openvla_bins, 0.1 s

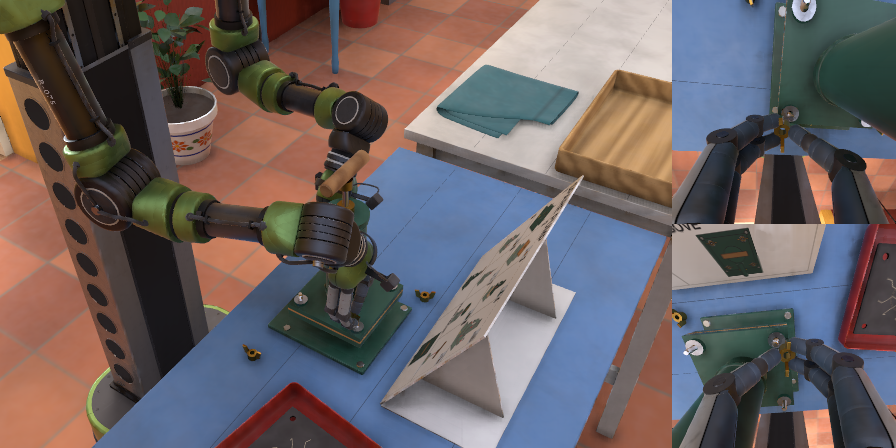R 26 145 1155, 1 76 64, -55 54 -63, 6, tips 0 -12 145, 12 13 146, -12 11 146. L 0 30 1293, -1 79 61, -54 51 -67, 6, tips 0 13 145, 12 -12 146, -12 -9 146. Base. Camera 1737, -1 -76 -64

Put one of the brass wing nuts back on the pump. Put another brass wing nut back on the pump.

131 128 131 128 128 128 0 128 128 128 128 128 128 128 128 128 128 131 126 129 129 127 0 128 128 128 128 128 128 128 128 128 128 128 128
